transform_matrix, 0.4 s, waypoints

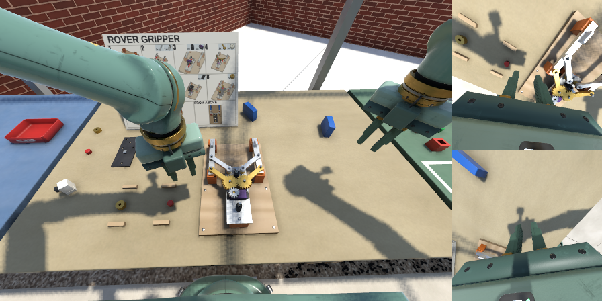R 423 -341 151, 0 0 -100, -76 -65 0, 19. L 379 92 106, 1 -1 -100, 32 -95 1, 32. Base. Camera 182 -2 432, 62 -1 -78, -2 -100 0
right matrix: 0.649 -0.761 0.000 0.423 -0.761 -0.649 0.003 -0.341 -0.002 -0.002 -1.000 0.151; gripper: 0.019
left matrix: 0.948 0.319 0.005 0.379 0.319 -0.948 -0.009 0.092 0.002 0.010 -1.000 0.106; gripper: 0.032
base: 0.000 0.000 0.000

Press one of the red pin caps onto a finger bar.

right matrix: 0.649 -0.761 0.001 0.423 -0.761 -0.649 0.002 -0.340 0.000 -0.002 -1.000 0.151
left matrix: 1.000 0.020 -0.002 0.348 0.020 -1.000 0.003 0.139 -0.002 -0.004 -1.000 0.058
